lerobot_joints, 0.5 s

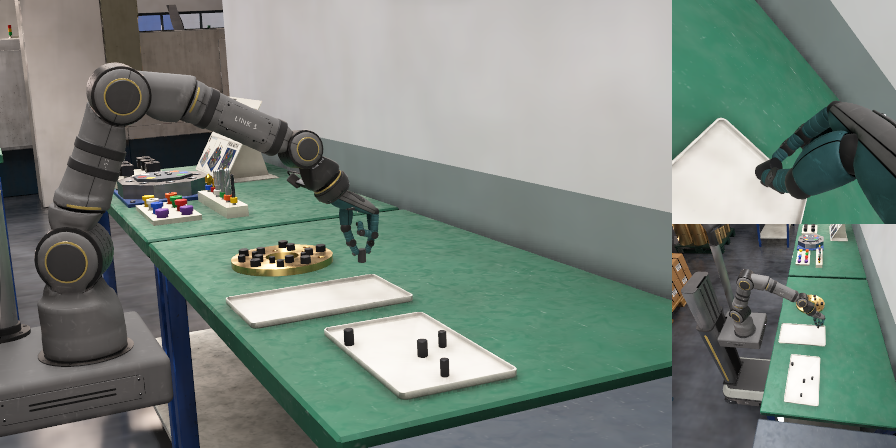R joints 21 13 20 105 -10 26 8, 546 -10 81, 0 0 -100, 100 -4 0, 3, tips 12 29 105, 13 52 106, 6 37 55. Torso joints 475. Base. Camera -62 -1412 441, 37 91 -20, 92 -38 -5
{"j1.pos": 20.8, "j2.pos": 13.4, "j3.pos": 20.1, "j4.pos": 105.2, "j5.pos": -10.5, "j6.pos": 25.6, "j7.pos": 7.6, "grip.pos": 4, "thumb_x.pos": 12.4, "thumb_y.pos": 29.0, "thumb_z.pos": 104.8, "index_x.pos": 13.0, "index_y.pos": 51.8, "index_z.pos": 105.6, "middle_x.pos": 5.8, "middle_y.pos": 37.1, "middle_z.pos": 55.1, "t1.pos": 475.2, "forward.pos": 0.0, "left.pos": 0.0, "turn_left.pos": 0.0}

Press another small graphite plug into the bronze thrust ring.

{"j1.pos": 1.6, "j2.pos": 20.0, "j3.pos": 18.5, "j4.pos": 96.6, "j5.pos": -22.7, "j6.pos": 29.1, "j7.pos": 24.3, "grip.pos": 0, "thumb_x.pos": 12.9, "thumb_y.pos": 37.2, "thumb_z.pos": 102.0, "index_x.pos": 14.1, "index_y.pos": 44.1, "index_z.pos": 103.5, "middle_x.pos": 5.7, "middle_y.pos": 37.1, "middle_z.pos": 55.0, "t1.pos": 475.3, "forward.pos": 0.0, "left.pos": 0.0, "turn_left.pos": 0.0}
